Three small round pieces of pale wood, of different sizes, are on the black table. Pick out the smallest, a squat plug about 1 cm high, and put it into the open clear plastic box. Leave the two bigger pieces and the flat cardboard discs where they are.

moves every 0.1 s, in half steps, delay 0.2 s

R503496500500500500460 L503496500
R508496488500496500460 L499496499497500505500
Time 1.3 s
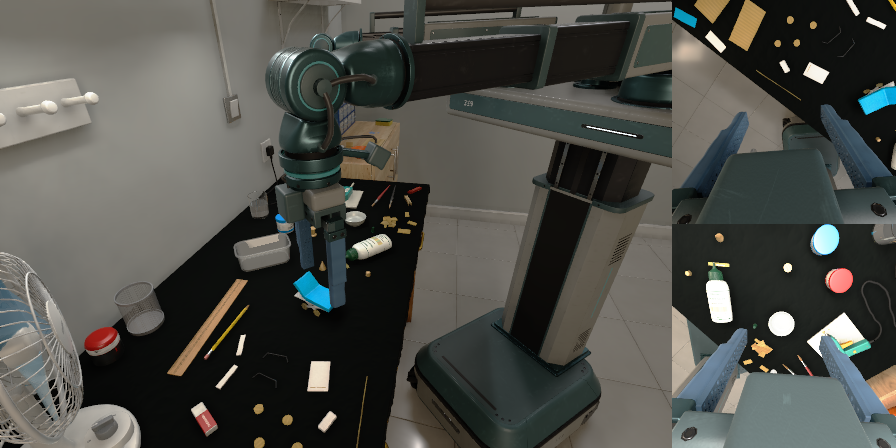C529 R491574509500600499453501588080e517511509 L493574341500600500452500588080e515511354

R516496467500488500460 L493496495493500514500
R525496443500480500465 L489492494489500523500
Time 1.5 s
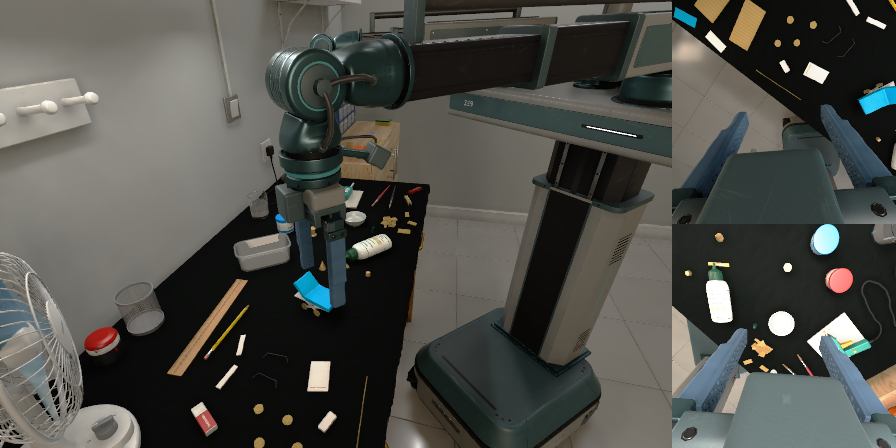C529 R492574508501600499452501588073e517511508 L493574341499600499452500588080e516511355

R533496423500472500500 L486486491483500532500
R537496412500468500500 L484478491479500537500
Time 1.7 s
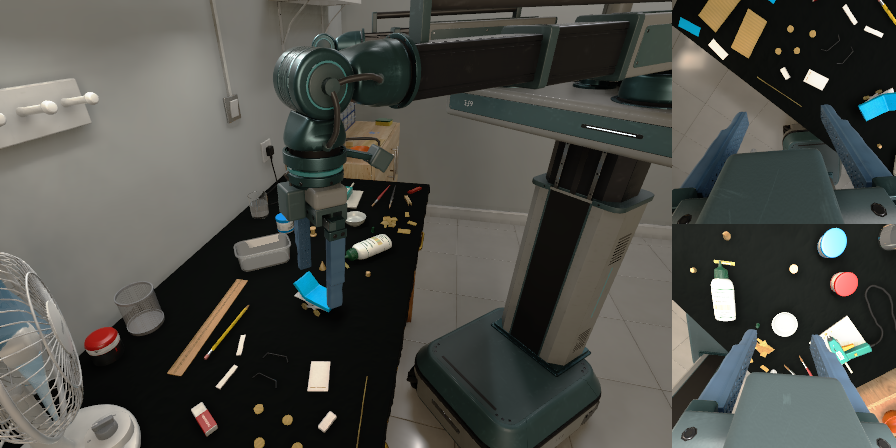C529 R495574500501600500443501582040e519511503 L491574340488599494452500588080e519511356

R538496410499468501500 L484470491481500539500
R537498412499468501500 L485464492481500539500
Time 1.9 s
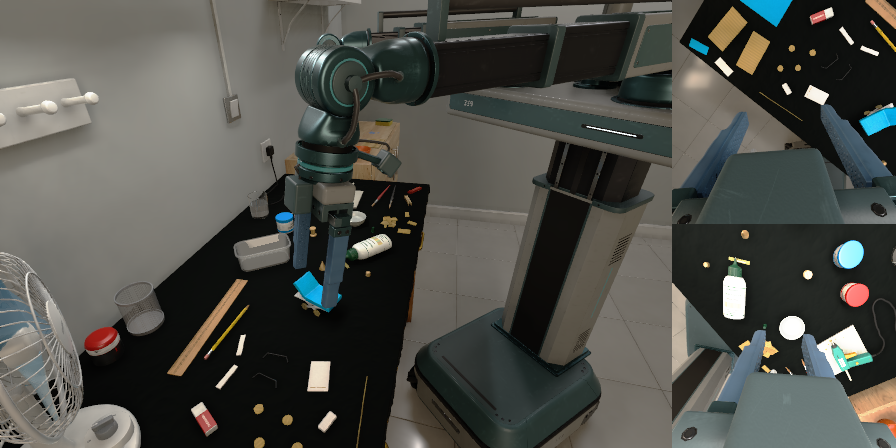C529 R498574492501600500436500577038e523511496 L490572339478597488452500588080e525511360

R538498410500468500500 L488458492479500537500
R538498410500468500500 L492450494479500537500
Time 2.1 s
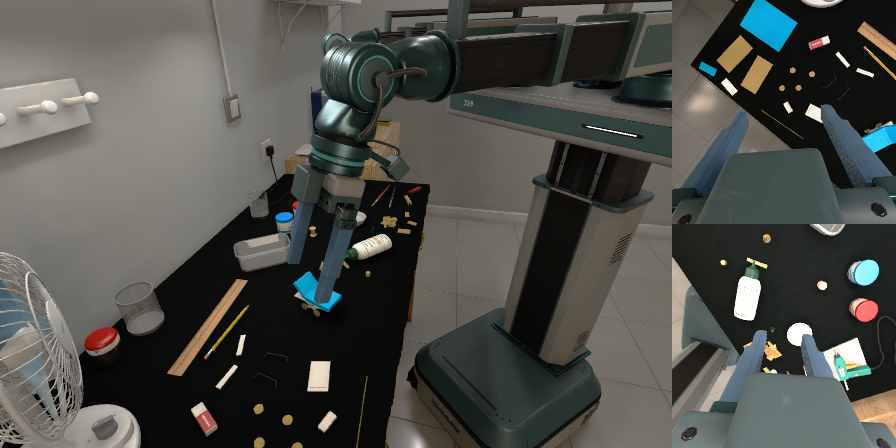C529 R503574480500600500425500566038e527511488 L487568338461590479452500588080e532511363

R537496412500468500500 L495444497481500539500
R537498412499468501500 L499438499481500539500
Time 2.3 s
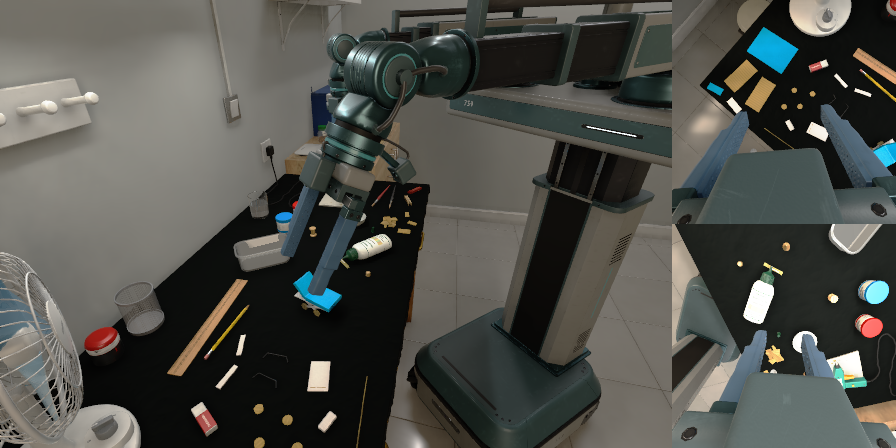C529 R507574471500600501418500557038e530511480 L486563337449582473452500588080e538511367

R537498412497468500500 L501432501478500538500
R535498416499470499500 L505432503481500536500
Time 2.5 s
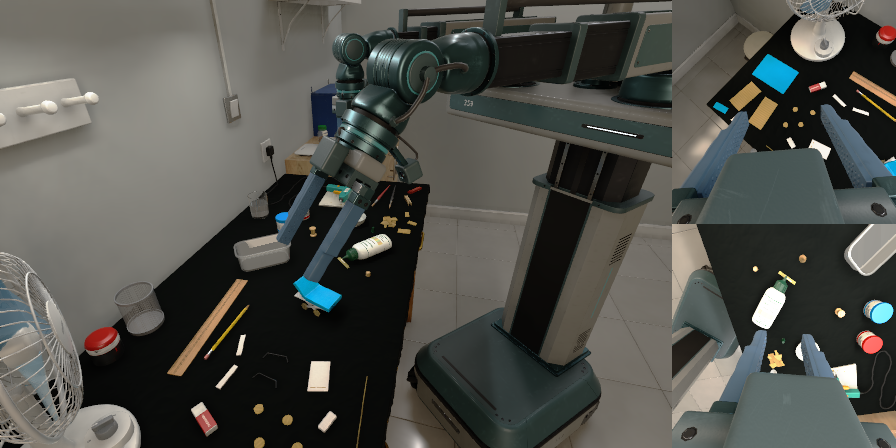C529 R511574461500600500411499546038e533511473 L486556337438572467452500588080e545511370

R530496425500472500500 L510436505483500532500
R525498443500478500500 L508446503487500525500
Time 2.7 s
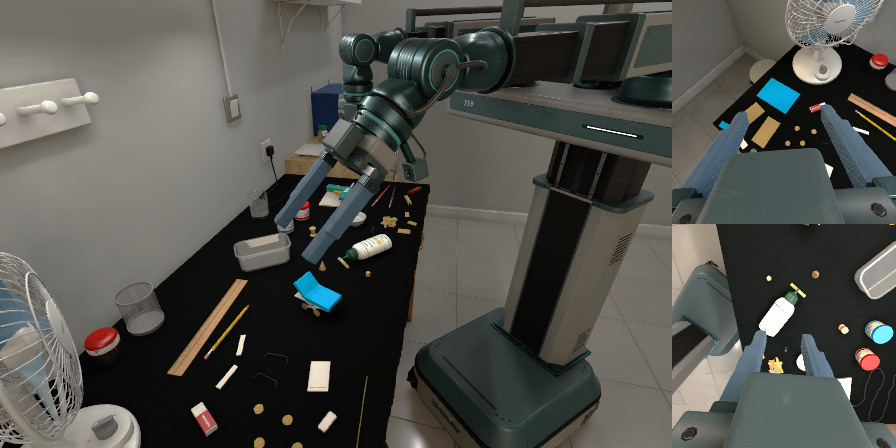C529 R513574454500600500408500539038e536511465 L486551338432563463452500588080e551511373

R519498461499486499500 L507460505492500518500
R511498479497492500500 L505476503495500510500
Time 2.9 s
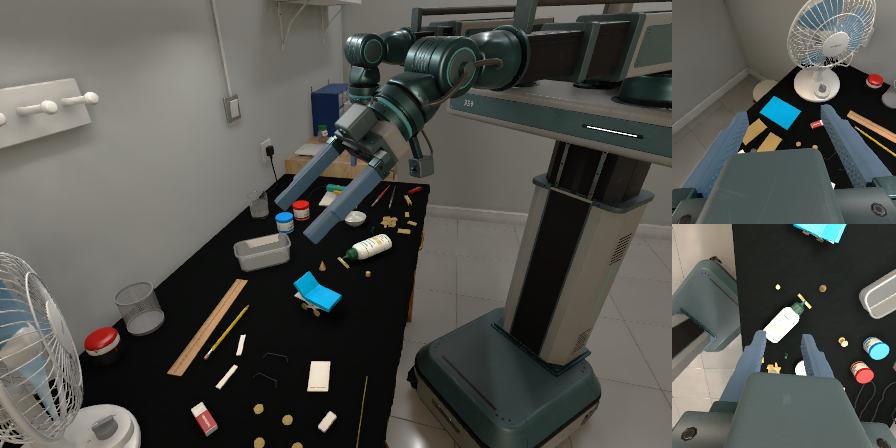C529 R516574447500600501405499530038e538511460 L487546338426555460452500588080e555511376

R505498493 L504488502
L503494503499500501500
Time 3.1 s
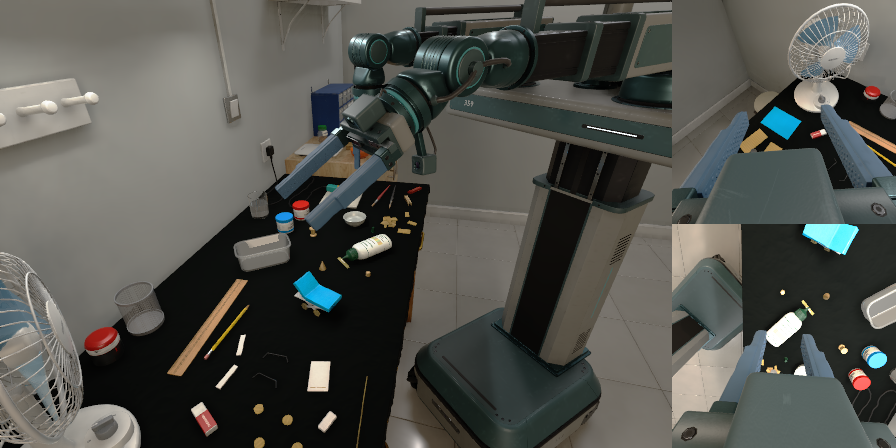C529 R517574445500600500404500527038e539511458 L488543338424551459452499588080e557511376

hold
L501496501
